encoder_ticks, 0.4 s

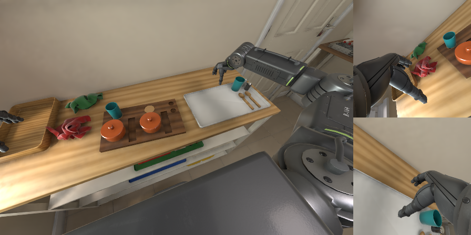R joints 76 73 -80 91 66 -55 35, 572 -435 997, 0 1 -100, 98 -18 0, 76, tips 13 -5 105, 20 84 105, 5 83 106, -9 34 56, -18 33 50. L joints 1 80 20 126 74 -82 33, 432 370 1110, 0 0 -100, -100 0 0, 81, tips 13 10 103, 18 -89 104, 3 -90 105, -11 -90 102, -24 -88 86. Torso joints 756. Base. Head -20 55. Camera 120 -25 1415, 54 -20 -82, -34 -94 0
2913,2875,1141,3084,2797,1424,2451,76,13,-5,105,20,84,105,5,83,106,-9,34,56,-18,33,50,2060,2957,2276,3485,2887,1116,2420,81,13,10,103,18,-89,104,3,-90,105,-11,-90,102,-24,-88,86,756,0,0,2048,1820,2675

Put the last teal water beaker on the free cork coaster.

2945,2895,1100,2896,2900,1480,2308,76,13,-5,105,20,84,105,5,83,106,-9,34,55,-18,33,49,2064,2964,2275,3483,2892,1117,2422,81,13,10,103,18,-89,104,3,-90,105,-11,-90,102,-24,-88,86,753,0,0,2048,1822,2675
